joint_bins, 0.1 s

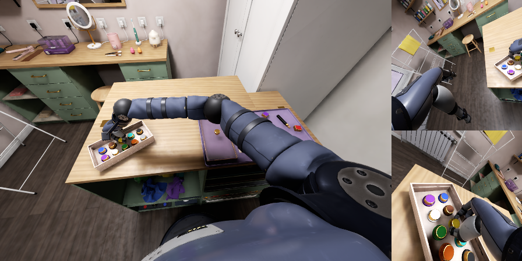R joints 75 2 -86 70 65 -51 16, 570 162 31, 0 1 -100, 57 82 1, 11, tips 16 29 124, 16 64 125, 7 45 63, -10 43 56, -22 42 51. L joints 85 96 -47 126 86 -94 44, 380 421 309, 0 0 -100, -97 -26 0, 96, tips 15 12 123, 21 -106 124, 4 -106 125, -13 -107 122, -28 -104 102. Torso joints 688. Camera 120 -28 534, 58 -23 -78, -37 -93 0

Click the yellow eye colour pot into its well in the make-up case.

130 129 127 130 129 128 129 37 128 128 128 128 130 128 128 128 128 128 128 128 128 128 128 128 128 128 128 128 128 128 255 128 128 128 128 128 128 128 128 128 128 128 128 128 128 128 128
